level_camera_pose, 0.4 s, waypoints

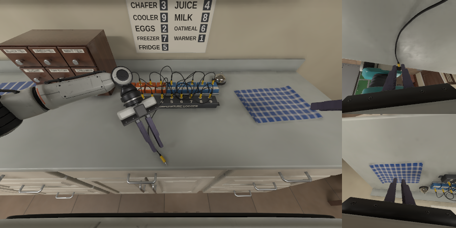R 503 297 281, 10 76 64, -99 0 16, 17. L -52 409 192, 41 71 -57, 81 0 58, 17. Base. Head 0 50. Camera 451, 0 77 64, 100 0 0
R626574320510576564401500516017 L487602298541571443581500558017 B500500500 E500500

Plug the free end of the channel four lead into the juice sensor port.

L491607292542571443580500560017
